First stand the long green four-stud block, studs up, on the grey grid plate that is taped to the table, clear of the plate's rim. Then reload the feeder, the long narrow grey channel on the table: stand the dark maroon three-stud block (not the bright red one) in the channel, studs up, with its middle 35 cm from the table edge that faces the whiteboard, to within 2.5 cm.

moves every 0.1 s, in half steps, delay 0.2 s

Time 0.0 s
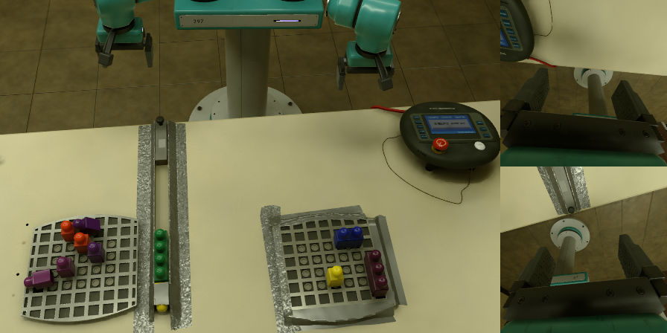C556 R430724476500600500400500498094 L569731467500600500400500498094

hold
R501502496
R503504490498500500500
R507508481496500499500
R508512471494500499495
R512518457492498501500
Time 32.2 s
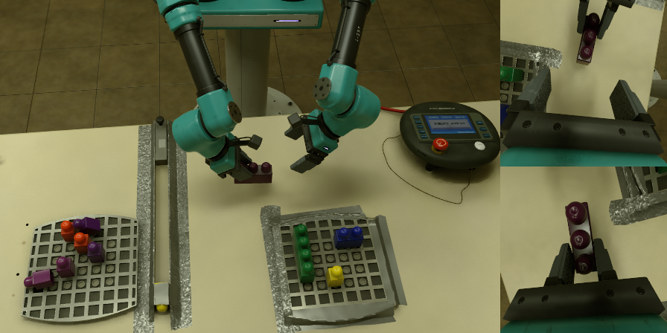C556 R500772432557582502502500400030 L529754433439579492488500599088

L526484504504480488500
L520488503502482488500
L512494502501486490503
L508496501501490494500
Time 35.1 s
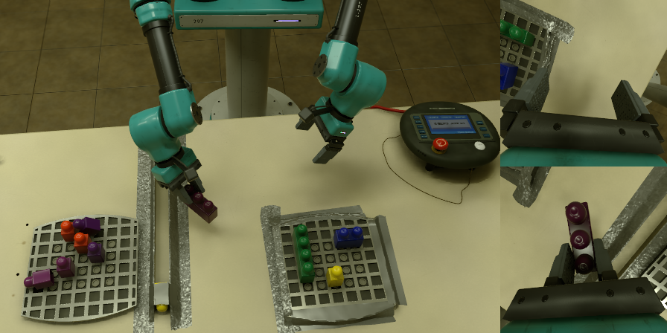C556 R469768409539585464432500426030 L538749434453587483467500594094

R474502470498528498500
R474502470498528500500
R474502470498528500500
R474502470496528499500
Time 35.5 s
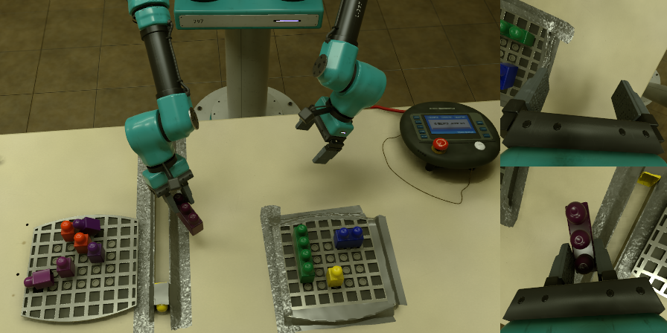C556 R463768403532584456418501442030 L538749434453587483467500594094

R478502471496526499500
R478502471496526499500
R478504471496526499500
R480504471498526500500
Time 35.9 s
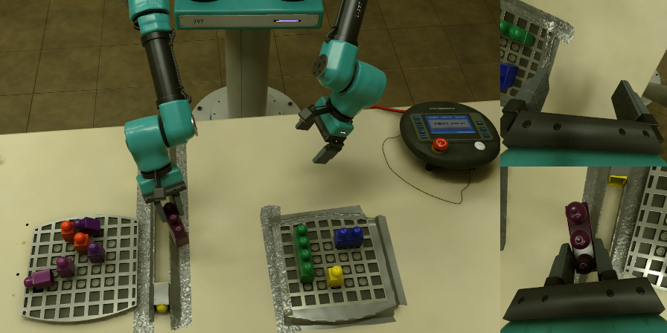C556 R457768396522583449408500460030 L538749434453587483467500594094

R480506471498526500500
R484506473498522500500
R487508476498518500500
R489516480500516500500
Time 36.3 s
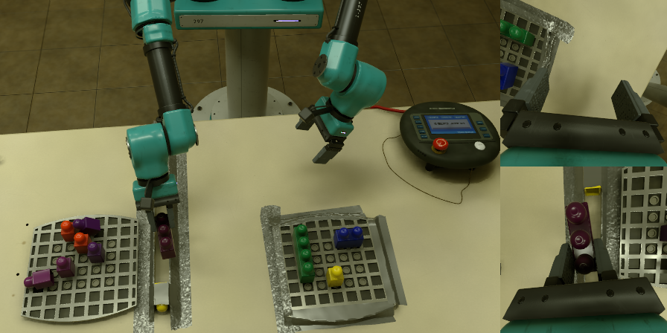C556 R453770390512582444402500479030 L538749434453587483467500594094

R492528487500512500500
R495524491
R499516494500504500500
R498506498
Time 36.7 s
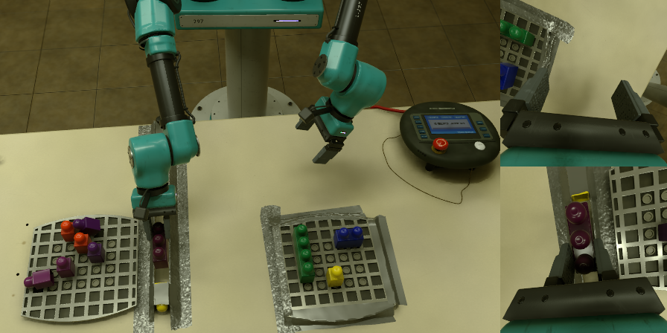C556 R451774386506582443401500489030 L538749434453587483467500594094

hold
R500500500
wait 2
R502504500
R502508500
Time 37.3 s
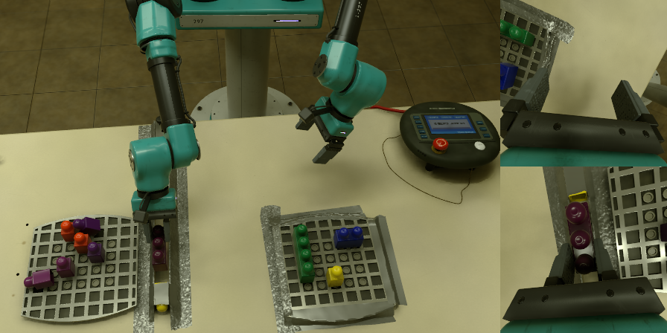C556 R450775386506582443400500490030 L538749434453587483467500594094

R500510500
R500510500
R500510500
R500510500
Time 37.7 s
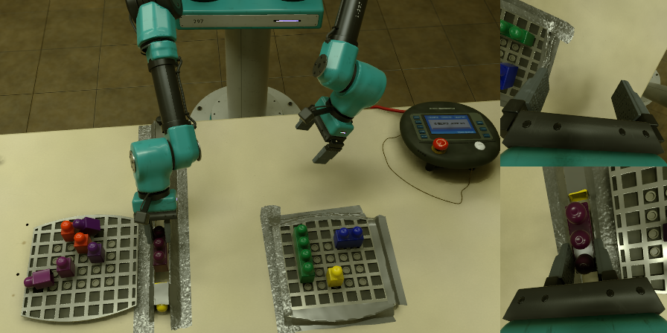C556 R451776386506582443400500490030 L538749434453587483467500594094

R500508500
R500508500
R500508500
R500510500
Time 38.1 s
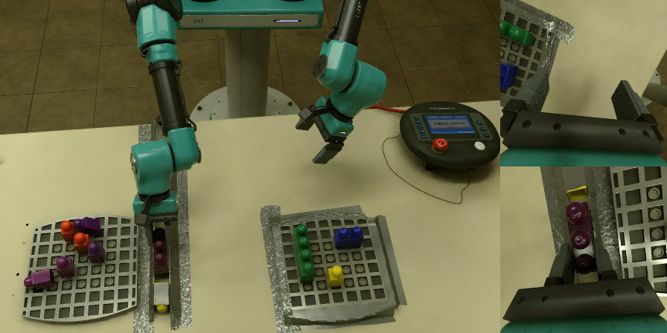C556 R451779386506582443400500490030 L538749434453587483467500594094

R500508500
R500508500
R500506500
R500506500
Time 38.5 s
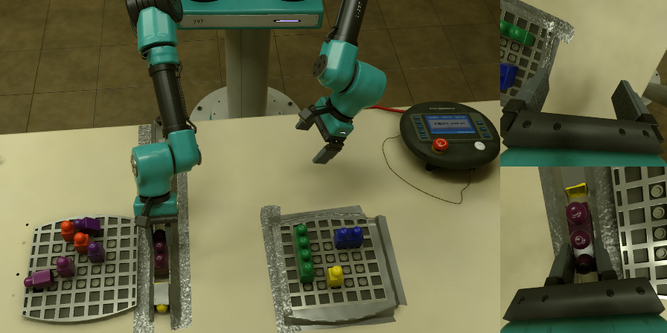C556 R451781386506582443400500490030 L538749434453587483467500594094

R500506500
R500506500
R500506500
R500506500
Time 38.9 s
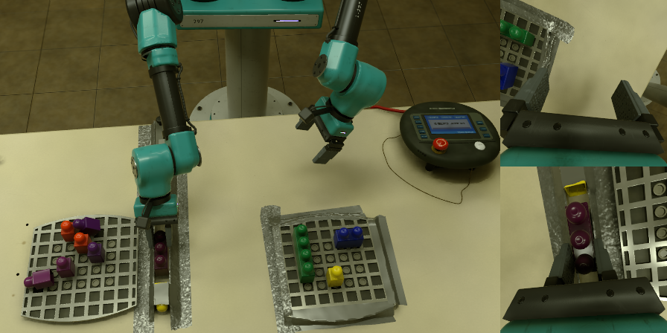C556 R451782386506582443400500490030 L538749434453587483467500594094

R500500500
hold
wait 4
R500500500500500500526
hold
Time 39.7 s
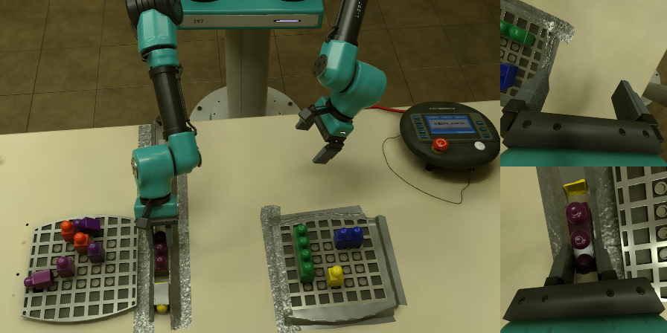C556 R451782386506582443400500490030 L538749434453587483467500594094

hold
hold
hold
hold
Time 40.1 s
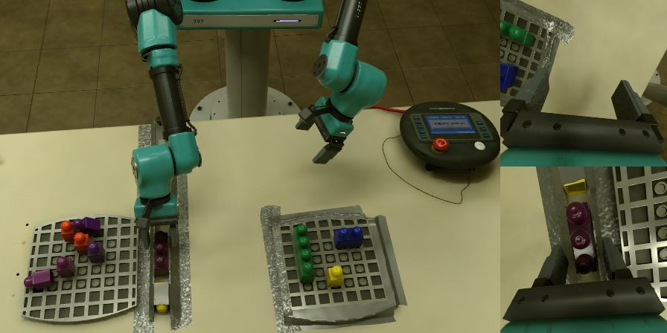C556 R451782386506582443400500490056 L538749434453587483467500594094

hold
R500496502
R499492504
R501482510502500500503
R500472516502500500506
R497460524504500501500
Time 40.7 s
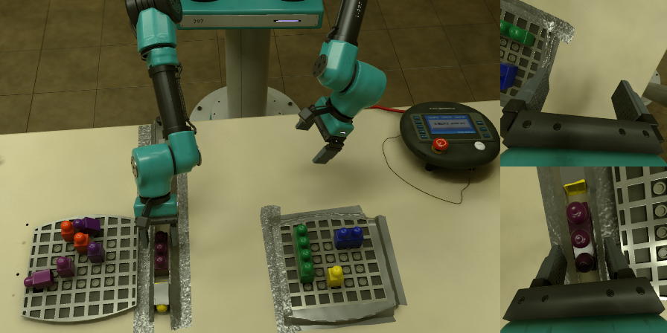C556 R451782386506582443400500490056 L538749434453587483467500594094

R496456530506500501504
R497450538506500501500
R494450544508500501504
R489450547510500499500
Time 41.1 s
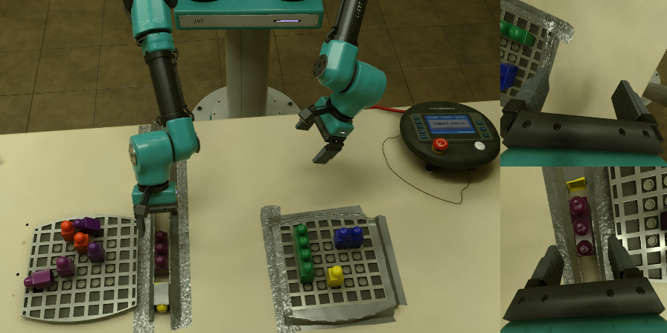C556 R450774391505584445400500490066 L538749434453587483467500594094

R485452548512500500505
R481456550512500502500
R477456549512500502505
R470456552512502502500
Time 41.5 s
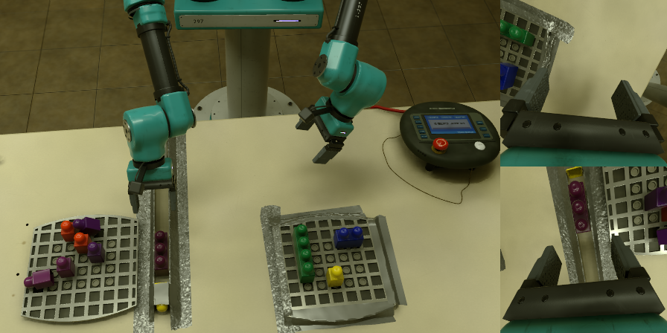C556 R448763401505587451400500491075 L538749434453587483467500594094

R468458554514502500505
R466462554514502500500
R462464555514502502505
R458468557514502502500
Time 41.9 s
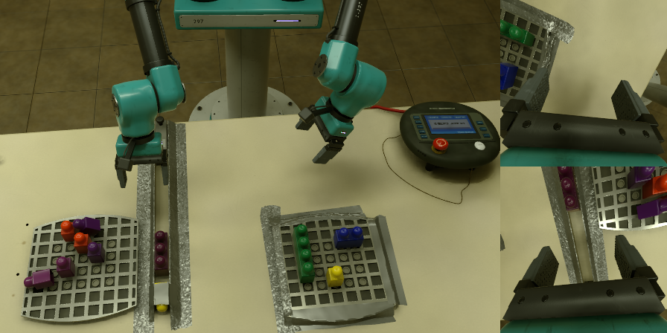C556 R442753413504591459400500491085 L538749434453587483467500594094

R458474555514502500500
R465480546514502500500
R471484536510502501503
R478490525508502501500
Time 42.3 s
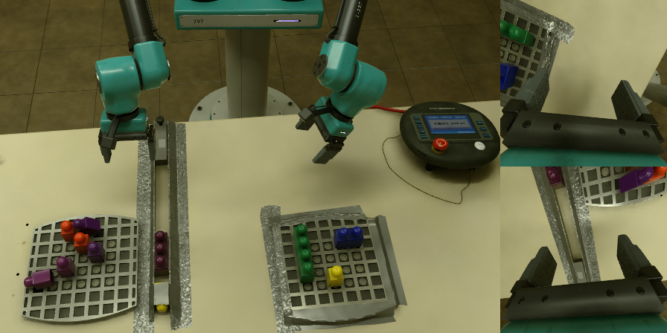C556 R433746425502595468400500493090 L538749434453587483467500594094

R486496516
R495498507
R497498504
R500500500502500500500
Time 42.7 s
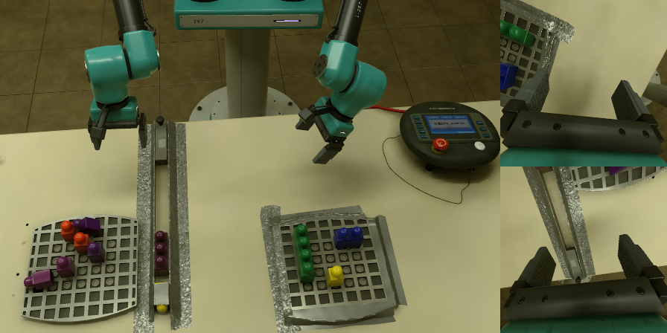C556 R428744431502596474400500494093 L538749434453587483467500594094

hold
R500502500
hold
hold
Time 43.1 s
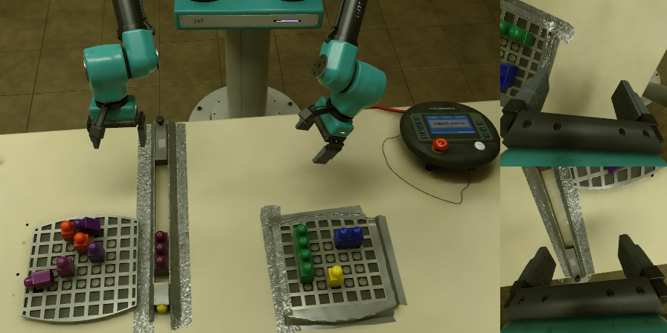C556 R428744431501597474400500494093 L538749434453587483467500594094

hold
hold
hold
hold
